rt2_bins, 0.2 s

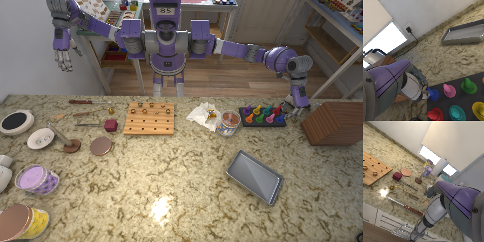R 297 -437 207, 0 0 -100, 99 -12 0, 96, tips 15 -12 123, 21 106 124, 4 106 125, -13 107 122. L 539 579 91, 0 0 -100, -97 -26 0, 14, tips 16 -32 124, 24 -60 126, 7 -61 125, -10 -43 55. Base. Camera 1003 16 694, -57 6 -82, 5 100 4

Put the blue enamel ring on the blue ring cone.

0 128 128 128 128 128 128 0 128 128 128 128 128 128 128 128 128 128 128 128 128 128 117 128 128 128 255 128 128 128 128 128 128 128 128 128 128 128 128 128 128 128
